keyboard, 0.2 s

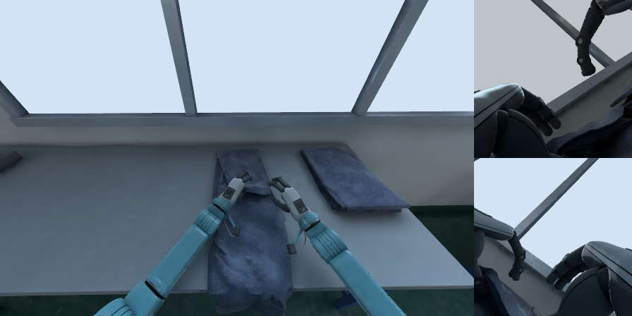R 135 471 365, -39 54 75, -22 -84 49, 48, tips 15 16 124, 21 78 125, 4 80 125. L 40 494 421, 48 55 69, -27 84 -47, 38, tips 15 -20 125, 21 -73 125, 4 -73 125. Base. Head 0 40. Camera 551, 0 64 77, 100 0 0

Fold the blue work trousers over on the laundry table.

R> z4 L> a1 x2 thumb 0 -3 0 index 0 3 -1 middle 0 2 0
